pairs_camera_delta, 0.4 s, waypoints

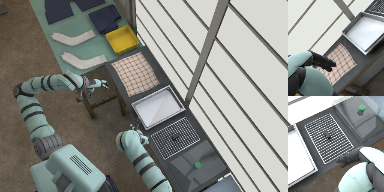R -22 162 1136, -23 -31 92, 72 58 38, 81, tips 13 -10 103, 18 89 104, 3 89 105. L -229 -23 1248, 0 44 90, -87 45 -22, 81, tips 13 10 103, 18 -89 104, 3 -90 105. Base. Camera 1308, -1 -43 -90

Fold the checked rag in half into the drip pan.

R: position x=+1 y=-4 z=+11 rotation rx=+8.2 ry=-5.3 rz=+50.1 thumb thumb_x=+0 thumb_y=+0 thumb_z=+0 | L: position x=-1 y=+0 z=+0 rotation rx=+0.1 ry=+0.0 rz=+0.0
